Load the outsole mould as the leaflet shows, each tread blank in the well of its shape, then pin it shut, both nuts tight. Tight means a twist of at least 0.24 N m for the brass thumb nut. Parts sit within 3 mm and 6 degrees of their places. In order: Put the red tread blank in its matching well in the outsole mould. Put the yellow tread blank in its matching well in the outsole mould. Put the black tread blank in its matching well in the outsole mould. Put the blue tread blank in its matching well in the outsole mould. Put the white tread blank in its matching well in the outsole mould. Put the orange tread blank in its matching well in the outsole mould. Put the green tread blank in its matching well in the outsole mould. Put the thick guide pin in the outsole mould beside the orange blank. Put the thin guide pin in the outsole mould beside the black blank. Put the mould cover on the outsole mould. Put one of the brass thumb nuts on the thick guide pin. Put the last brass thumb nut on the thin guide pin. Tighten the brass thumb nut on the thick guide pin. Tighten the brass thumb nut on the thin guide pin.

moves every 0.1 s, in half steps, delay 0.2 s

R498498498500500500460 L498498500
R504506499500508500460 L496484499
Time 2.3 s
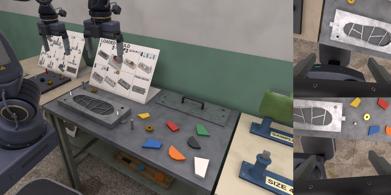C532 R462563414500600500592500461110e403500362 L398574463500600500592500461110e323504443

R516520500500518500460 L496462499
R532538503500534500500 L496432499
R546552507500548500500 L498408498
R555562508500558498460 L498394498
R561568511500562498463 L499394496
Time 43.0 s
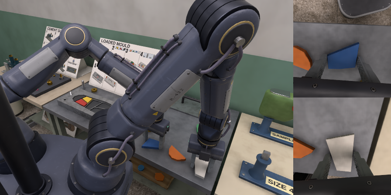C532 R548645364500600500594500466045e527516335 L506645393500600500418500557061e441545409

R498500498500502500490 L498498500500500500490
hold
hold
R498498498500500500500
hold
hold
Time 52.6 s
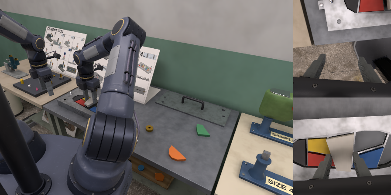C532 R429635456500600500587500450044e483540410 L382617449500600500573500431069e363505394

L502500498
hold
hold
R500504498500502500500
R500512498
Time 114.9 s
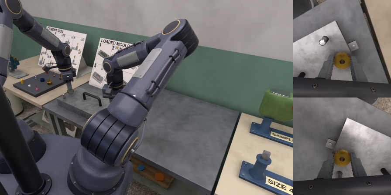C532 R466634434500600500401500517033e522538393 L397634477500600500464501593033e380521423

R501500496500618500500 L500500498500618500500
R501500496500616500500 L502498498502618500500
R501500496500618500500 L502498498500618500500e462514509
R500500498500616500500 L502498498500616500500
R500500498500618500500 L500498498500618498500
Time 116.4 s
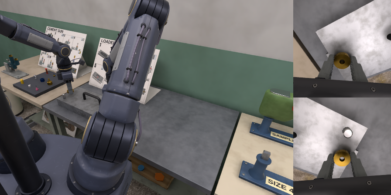C532 R466634434500600500599500486033e499520389 L397634477500600500535500406033e355531428

R502502498500614500500 L500498498500618500500
R502502498500616500500 L500498498500618500500
R502502498500616500500 L500498498500616500500
R502502498500618500500 L500498498500620500500e475528507
R502502498500616498500 L500498498500618500500
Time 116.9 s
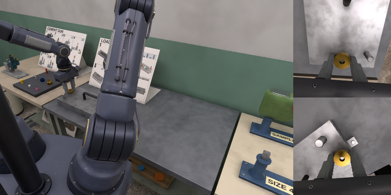C532 R466634434499600500538500408033e490516388 L397634477500600500436500423033e349535429

R502502498500606498500 L500498498500606500500
R502502498500590500514 L502496498500590500515
R502500498500560500510 L502496498500560500510
R502500498500530498500e493500503 L502498498500530500500
L502498498500510500500
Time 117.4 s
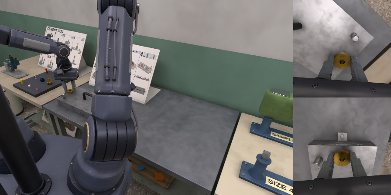C532 R466634434499600500451500413033e479514387 L397634477500600500400500503033e344541430

R502500498500502500500
L500498498
hold
hold
hold
R501500496500454500500 L501498496500454500500
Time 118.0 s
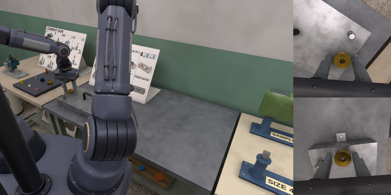C532 R466634434500600500444500417043e478514387 L397634478501600500401501511043e344541430

R501500496500406500500 L501498496500408500500e514488498
R503498496500386500500 L502498498500384500500
R502498498500384500500 L500498498500382502500
R502498498500382500500 L500498498500380502500
R500498498500384500500 L502498498500382500500
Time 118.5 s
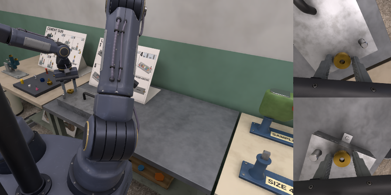C532 R466634434500600500503500400043e484515387 L397634478501600500413501450043e346539429

R500498498500382500500 L502498498500380500500e520484499
R500500498500382500500 L500498498500382500500
R500500498500384500500 L500500498500384500500
R500500498500384500500 L500498498500382500500
R501498496500382500500e543522508 L500498498500380500500
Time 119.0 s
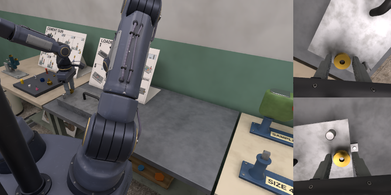C532 R466634434500600500587500452043e494518389 L397634478500600500499500400043e352534428

R500498498500384500500 L500498498500382500500
R500498498500386500500 L500498498500382500500
R500500498500384500500 L501498496500382500500e525488495
R500500498500386500500 L500498498500384500500
R500500498500384500500 L500500498500384500500
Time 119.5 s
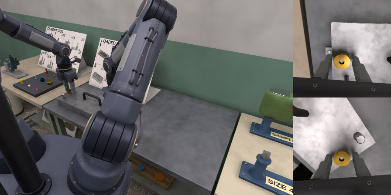C532 R466634434500600500586500551043e504522390 L397634478500600500587500450043e359528427

R500498498500384500500 L500498500500382500500
R500500498500386500500 L498498498500384500500
R500500498500384500500 L498498498500384500500
R500498498500384500500e531530508 L500498498500384500500
R500498498500384500500 L502498498500382500500e529494498
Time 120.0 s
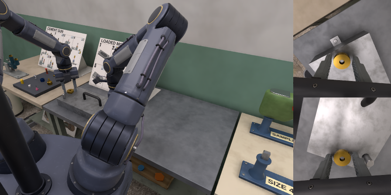C532 R466634434500600500500500600043e512528391 L396634477500600500586500550043e367525425

R498500500502384500500 L502498498500382500500
R498500500502384500500 L500500498500382500500
R500498498500388500500 L500498498500386500500
R500498498500398500500 L500498498500396500500
R500498498500410500460 L500498498500410500460
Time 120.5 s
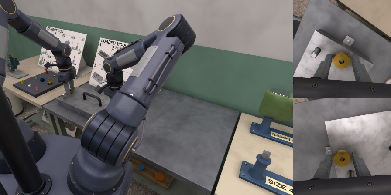C532 R465634434500600500414500551043e519535393 L397634477500600500500500600043e375522424

R500500498500442500460e514518504 L498498498500444500460
R500500498502472500460 L498498498500472500460
R500500498500490500500 L500500498502490500467
R500498498500496498467
hold
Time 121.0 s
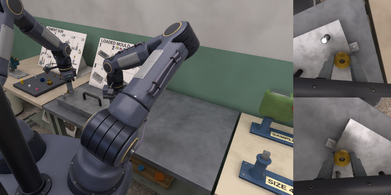C532 R466634434500600500400500498033e523540393 L397634477500600500447501585032e381521423

hold
hold
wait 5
R500496498500546500500 L500500498500546500500
R500496498500594500500 L500500498500594500500
R500498498500614500500e478476497 L500500498500616500500
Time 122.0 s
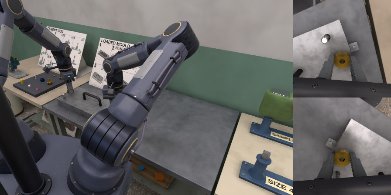C532 R466634434500600500400500500032e522540394 L397634477500600500449500586032e381521423

R500498498500616500500 L500498498500618500500
R500498498500616500500 L500498498500618500500e458512510
R500498498500618500500 L500498500500620500500
R500498500500616500500 L500498500500618500500
R500498500500616500500e474480498 L500498500502618500500
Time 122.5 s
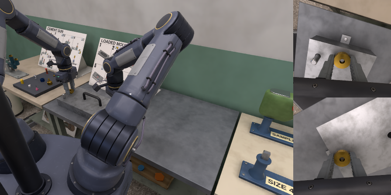C532 R465634434500600500446500584032e517533392 L397634477500600499546500589032e373523424

R500498500500618500500 L500498500500618500500
R500498500500618500500 L500498500500618500500
R502498500500616500500 L500498500500616500500
R502498500500616500500 L502498500500618500500
R502498500500618500500e470482498 L502498500500620498500e467520507
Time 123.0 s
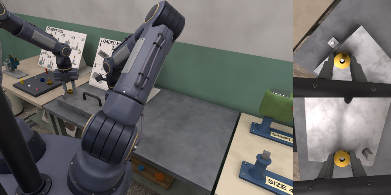C532 R465634434500600500545500589032e510527391 L397634477500600500600500504032e364526426

R502498500500616500500 L502498500500618498500
R502498500500618500500 L502498500500618500500
R502498500500616500500 L504498501500618498500
R502498500500616500500 L504498501500618498500
R502498500500616500500 L504498499500618498500e471524508
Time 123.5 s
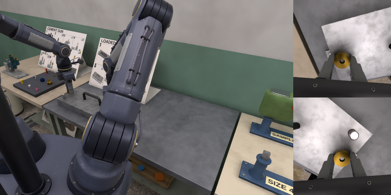C532 R466635434500600500600500506032e501521390 L396634477499600500553500415032e357530427

R502498500500616500500 L502498498500618498500
R502498500500618500500e466488495 L502498498500618498500
R502498500500618500500 L502498498500620500500
R502498500500616500500 L504498499500618500500
R502498500500618500500 L504498499500620500500
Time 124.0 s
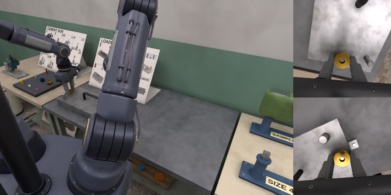C532 R466635434500600500556500417032e492517389 L396634478500600500454500411032e350535429

R502498500500616498500 L504498499500616500500e477528509
R502498500500604498500 L502498498500604500500
R500498500500588500515 L503498496500588500514
R500498500502556500511 L503498496500558500511
R502498500500528498500e494500499 L503498496498528500500
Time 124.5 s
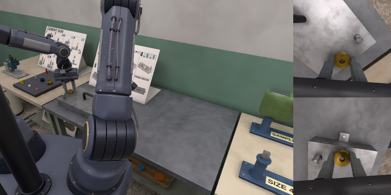C532 R466635434500600500462500408032e481515387 L397634478500600500400500491032e345541430

R502498500500510500500 L502498498498510500500
hold
L498498498
hold
hold
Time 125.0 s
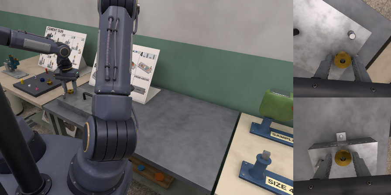C532 R466634434500600500444500417043e479514387 L397634478500600499401500511043e344543431

hold
R500500498500454500500 L502498498502454500500
R500500498500408500500 L502498498502406500500
R502498498500384500500 L503498496500382500500
R503498496500384500500 L501498496500382500500
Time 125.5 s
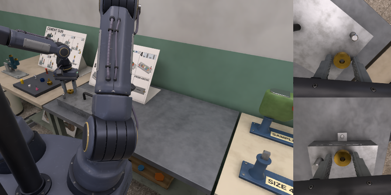C532 R466635434500600500462500407043e480515387 L397634478500600500400500490043e344542430

R501498496500382500500 L500498498500382500500e519482497
R501498496500382500500 L500498498500382500500
R500498498500384500500 L500498498500382500500
R500498498500384500500 L500498498500382500500
R500498498500382500500e546518507 L500498498500380500500
